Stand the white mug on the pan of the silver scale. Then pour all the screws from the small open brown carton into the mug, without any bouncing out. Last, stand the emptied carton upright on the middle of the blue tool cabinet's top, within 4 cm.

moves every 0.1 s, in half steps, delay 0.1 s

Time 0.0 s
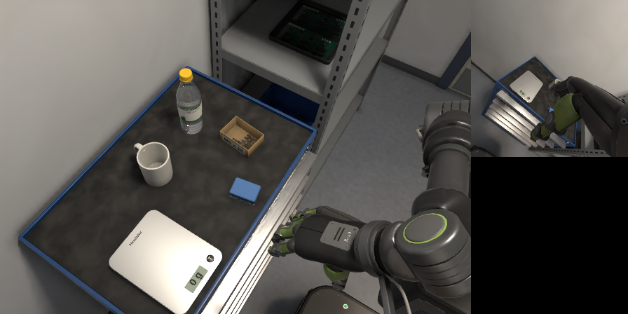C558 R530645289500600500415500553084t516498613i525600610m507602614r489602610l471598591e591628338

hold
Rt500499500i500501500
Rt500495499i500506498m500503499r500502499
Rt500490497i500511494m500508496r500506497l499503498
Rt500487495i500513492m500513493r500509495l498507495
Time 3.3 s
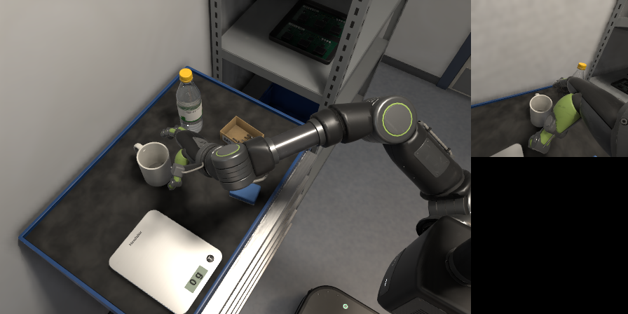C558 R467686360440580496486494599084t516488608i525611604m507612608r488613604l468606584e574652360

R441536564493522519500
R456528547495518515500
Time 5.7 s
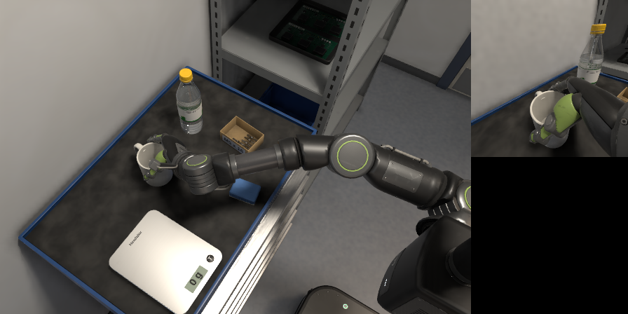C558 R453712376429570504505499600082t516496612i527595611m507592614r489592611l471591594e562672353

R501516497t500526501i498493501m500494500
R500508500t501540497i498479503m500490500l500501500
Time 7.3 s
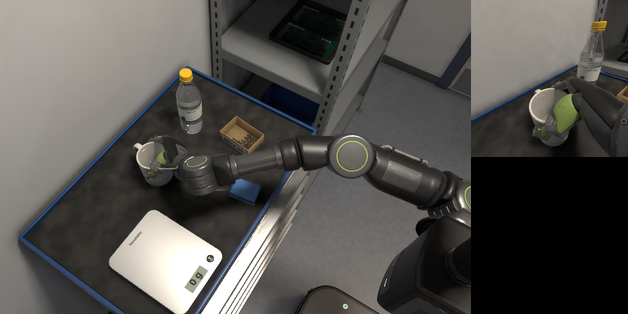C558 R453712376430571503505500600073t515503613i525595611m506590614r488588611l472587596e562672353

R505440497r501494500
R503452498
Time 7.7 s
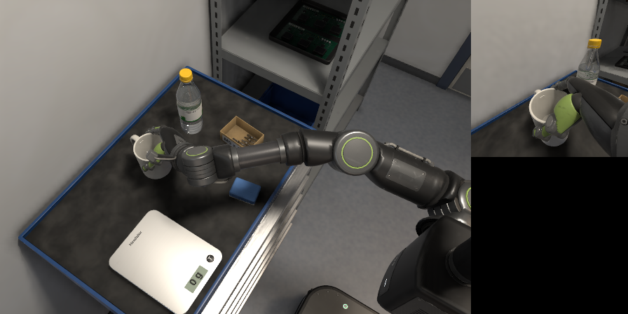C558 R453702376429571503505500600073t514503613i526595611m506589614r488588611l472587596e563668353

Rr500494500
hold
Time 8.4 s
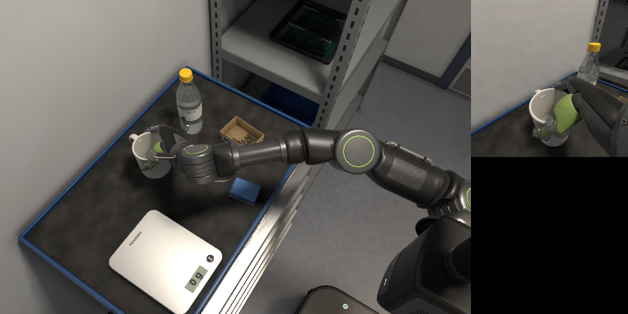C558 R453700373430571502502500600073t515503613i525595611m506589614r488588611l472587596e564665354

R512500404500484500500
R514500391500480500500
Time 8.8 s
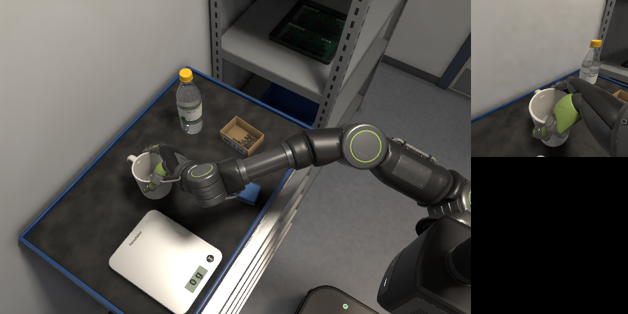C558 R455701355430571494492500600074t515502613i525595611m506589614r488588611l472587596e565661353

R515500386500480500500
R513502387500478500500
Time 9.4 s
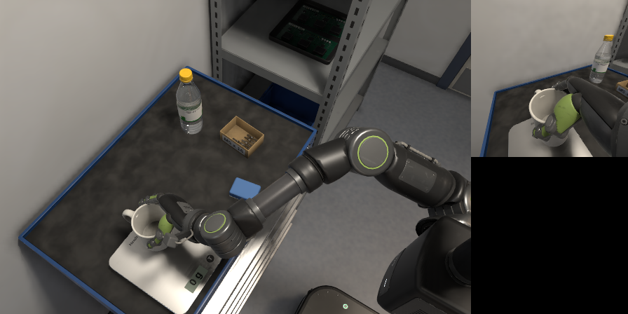C558 R459702326432571482474499597073t515502613i525595611m506589614r488588611l472587596e564658347

R507526473
R504524488
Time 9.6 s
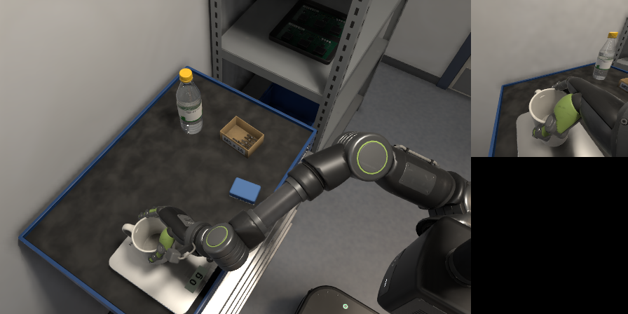C558 R459704320433571480471500596073t515502613i525595611m506589614r488588611l472587596e563659345

R503516498
R502508499
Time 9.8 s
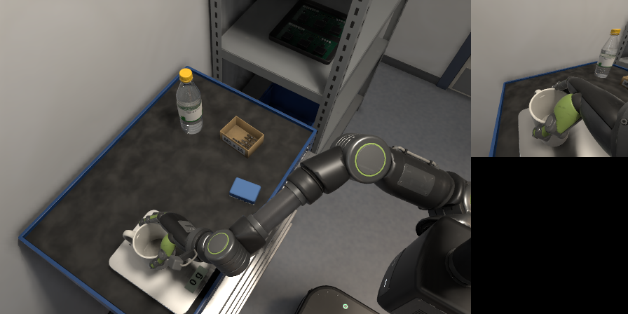C558 R459707319433571479470499595073t515502613i525595611m506589614r488588611l472587596e563660345

R503502501
hold
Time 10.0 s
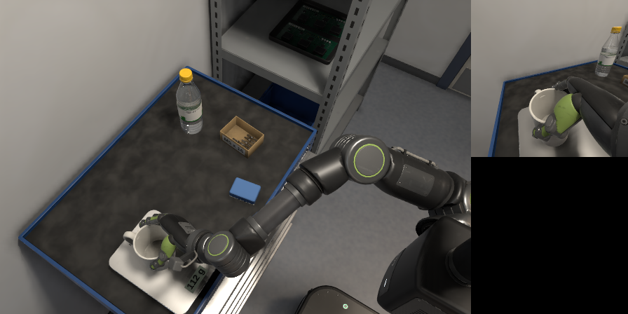C558 R459708319432571479470500595073t515502613i525595611m506589614r488588611l472587596e562660344

R502502499499500498500
hold
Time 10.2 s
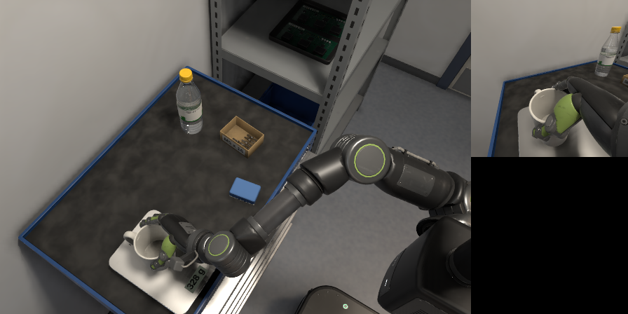C558 R459708319432571479470500595073t516502613i524595611m506589614r488588611l472587596e563660345

hold
hold
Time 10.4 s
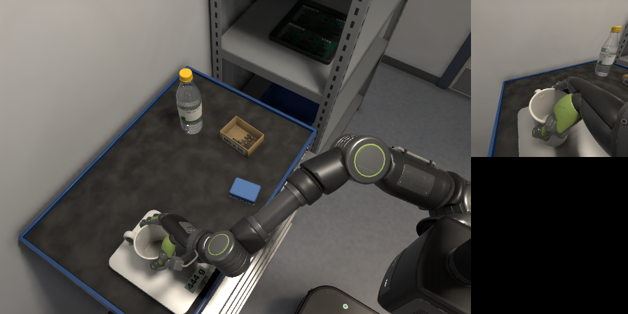C558 R459708319432571479470500595073t516502613i525595611m506589614r488588611l472587596e563660345

Re505484485
Re508470472
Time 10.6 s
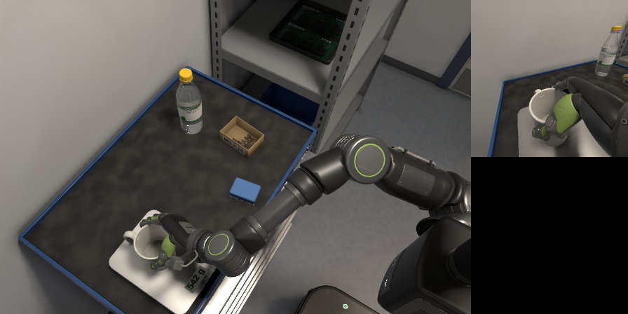C558 R459708319432571479470500595073t516502613i525595611m506589614r488588611l472587596e563659344

Rt504545494i499478502m500485498e511464463
R501502497500500500500t502522500i500489502m500493500r500497500
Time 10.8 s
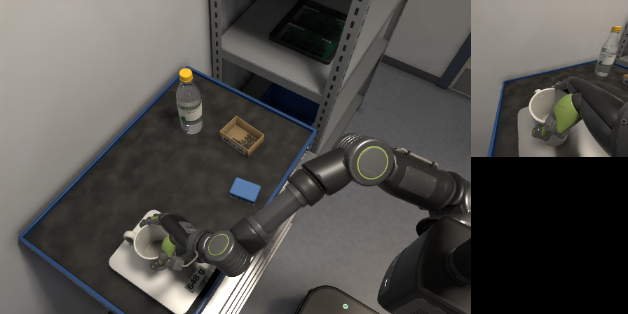C558 R459708319432571479470500595073t516502613i525595611m506589614r489588611l472587596e563658342

Rt500499500i499500500m499500500r500501500
R500500500t500499500i500501499m500501500l500501500
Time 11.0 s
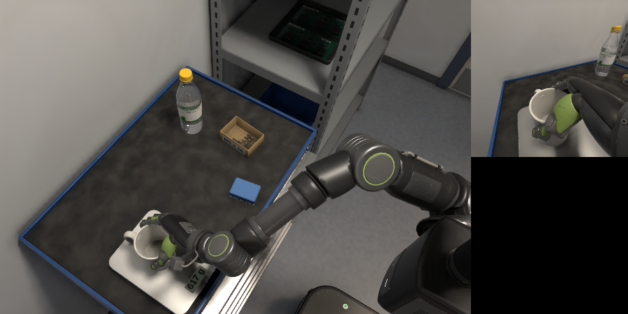C558 R460708319432571479470500595074t516502613i525595611m507589614r489588611l472587596e564655339

Rt499498500i500500499m500501500r500501500l500502499
Rt500498500i500501499m500501500r500502500l500503499
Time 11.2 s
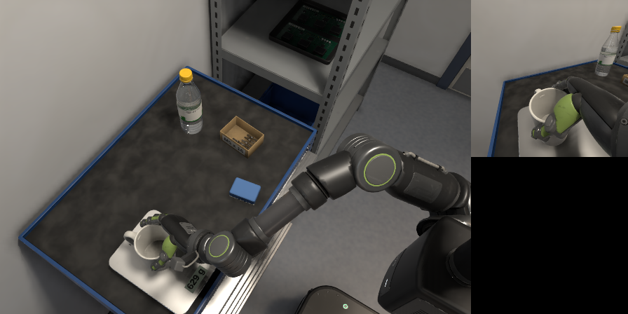C558 R460708319432571479470500595078t516500612i525597610m506591614r488589611l472587596e564655339

Rt500497500i500503499m500502500r500503500l500504499
Rt500492498i500513493m500514498r500512499l499508497
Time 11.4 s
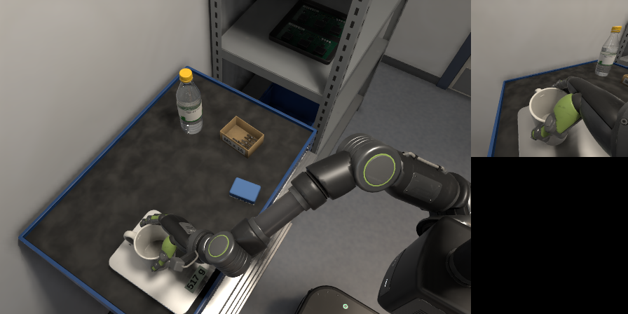C558 R460708319433571479470500595079t516499612i525597610m506592614r488590611l472587596e564655339

Rt500487494i500516492m500521494r500519494l497517490
Rt500487493i500513493m500517495r500516494
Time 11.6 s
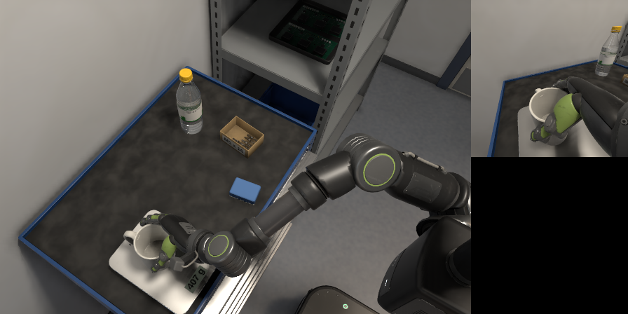C558 R459708319433571479470500595084t516496612i525601608m506596614r488595611l472590595e564655339

Rt500493495i500507496m500508496r500511494
Rt500499499i500501499r500505496l499505496
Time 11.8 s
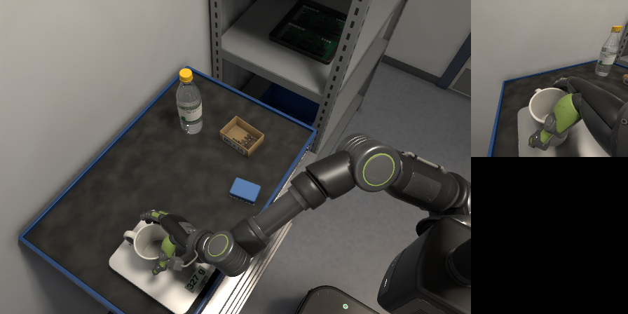C558 R459709319433571479470500595084t516488608i525612602m507610610r488606608l470601589e564655339

Rt500501501i500499501r500500499
Rt500501501i500497502r500503498
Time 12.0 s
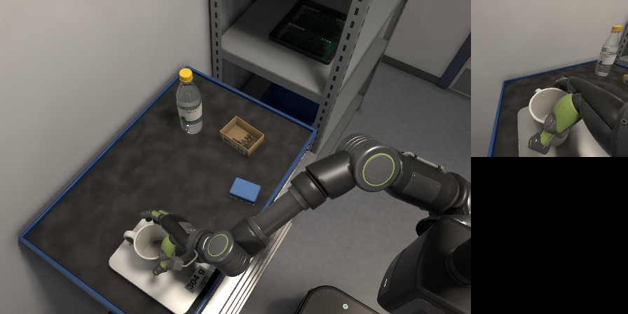C558 R459708319433571479470500595084t516487607i525614601m507612609r489609607l469605586e564655339

Ri500496503r500500499
Ri500497502r500505496
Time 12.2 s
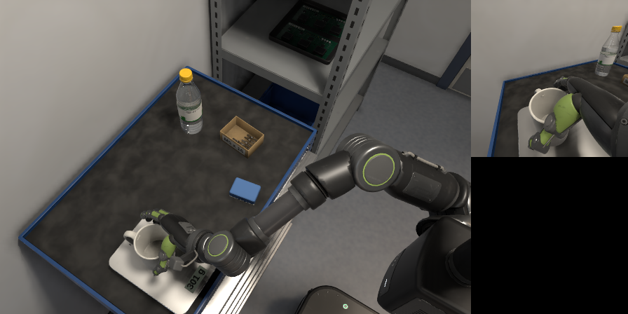C558 R459708319433571479470500595084t516488608i525612603m507612609r489607608l469605586e564655339

hold
R502490499r500505496
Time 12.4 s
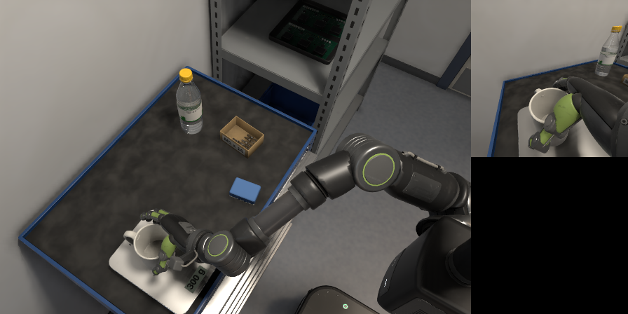C558 R459708319433571479470500595084t516488608i525610604m507612609r489607608l469605586e564655339

R502480499r500500499
R502460499r500503497
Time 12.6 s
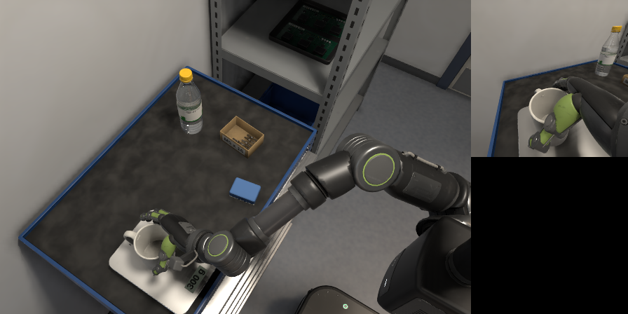C558 R459708319433571479470500595084t516488608i525610604m507612609r489608607l469605586e564655339

R502440499r500500499
R506430506504496500500r500505496
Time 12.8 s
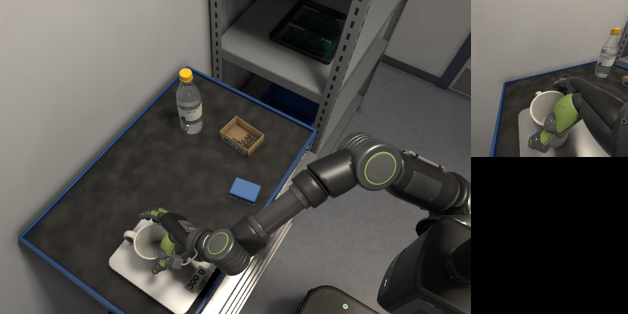C558 R459704319432571479470500595084t516488608i525610604m507612609r489607608l469605586e565653340

R513434513511490498500
R521448527517482497500
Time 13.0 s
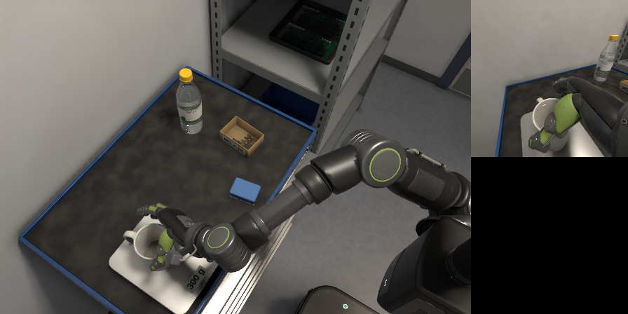C558 R459698319433571479469499595084t516488608i525610604m507612609r489606608l469605585e566651340

R527464537523476495500r500501499
R531476544527472495500r500500499
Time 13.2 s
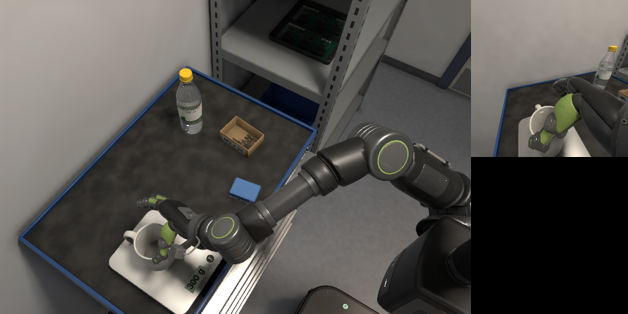C558 R461693321434573479464495593084t516488608i525610604m507612609r489608607l469605585e569648343

R533482548531472493500r500504497
R535484547531470493500
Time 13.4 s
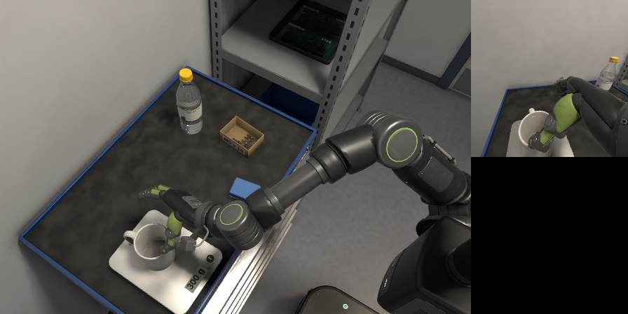C558 R465691327438576480454485587084t516488608i525610604m507612609r489606608l469605585e575644349

R535488547531470493500
R535492547531470493500r500501499
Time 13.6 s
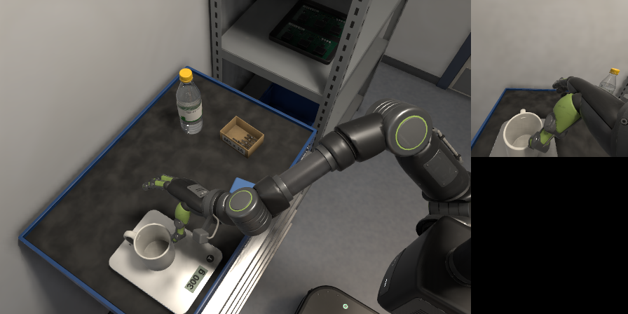C558 R468689332442580483445477580084t516488608i525610604m507612609r489608607l469605585e579641354

R533498548531470493500r500500499
R533502548531470493500r500504497
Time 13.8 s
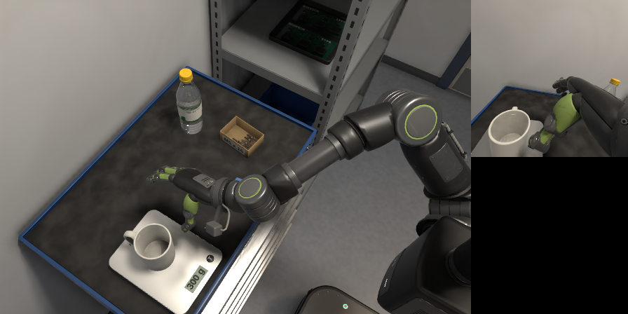C558 R471689335444582485439472574084t516488608i525610604m507612609r489608607l469605585e581640356

R533506548529470494500
R535506547531470493500
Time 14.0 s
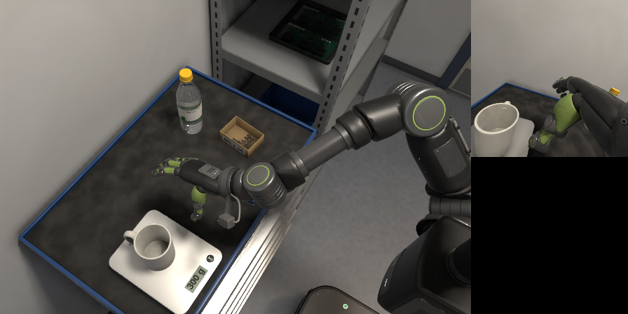C558 R474689340448584488431467564084t516488608i525610604m507612609r489606608l469605585e586639360

R535506547531470493500r500500499
R534506545531470493500r500500499
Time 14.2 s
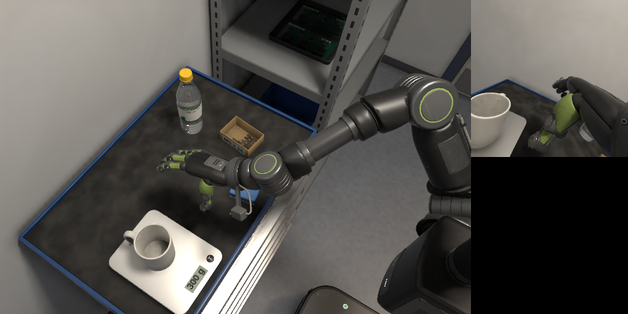C558 R477690345450586491424462554084t516488608i525610604m507612609r489608607l469605585e590639363

R534508545529472494500r499504497
R534506545530470496500r499506496
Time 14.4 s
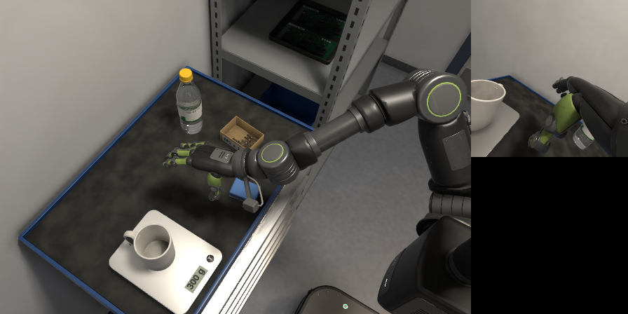C558 R481691351454589496418458538084t516488608i525610604m507612609r489605608l469605585e596638367

R534508545531470493500
R534506545531470493500r500501499
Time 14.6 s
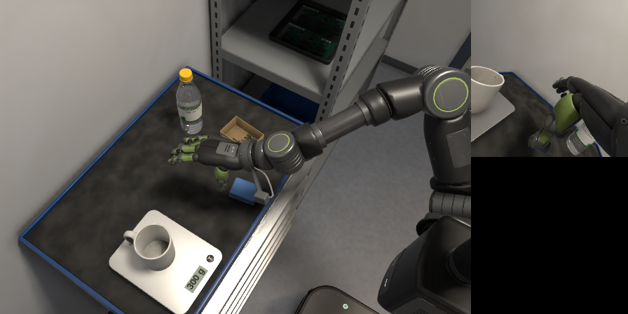C558 R485691355455589501414456526084t516488608i525610604m507612609r489608607l469605585e600638369

R534506545531472493500r500500499
R534506545531472493500r500504497
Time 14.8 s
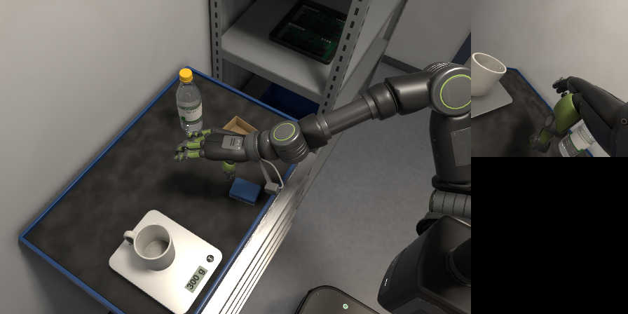C558 R487692359456590505411456516084t516488608i525610604m507612609r489608607l469605585e602637369

R534510545531470493500
R534508545531470493500r500506496
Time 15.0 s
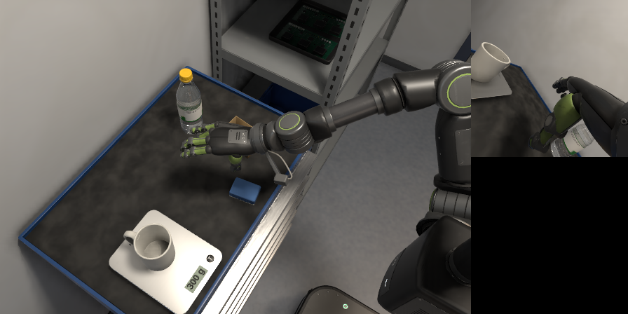C558 R491693365458590511409458499084t516488608i525610604m507612609r489607608l469605585e606635367

R534508545531470493500r500500499
R534506545532470495500r500503497
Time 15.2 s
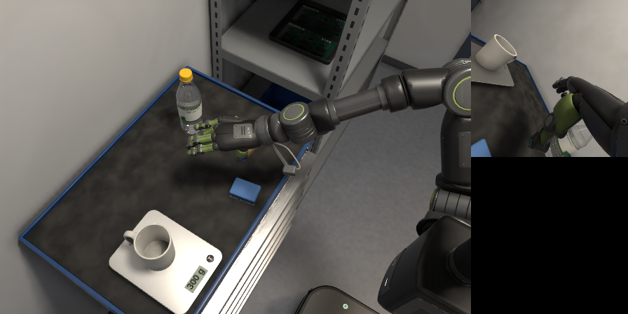C558 R494694368458590514409459489084t516488608i525610604m507612609r489608607l469605585e607633365

R534508545531470493500r500500499
R535510547531472493500r500505496
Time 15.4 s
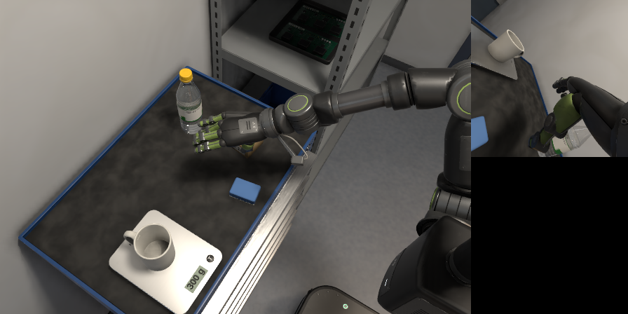C558 R497694373458589520410463476084t516488608i525610604m507612609r489606608l469605585e608631362

R535514547531472493500
R534518545531470493500
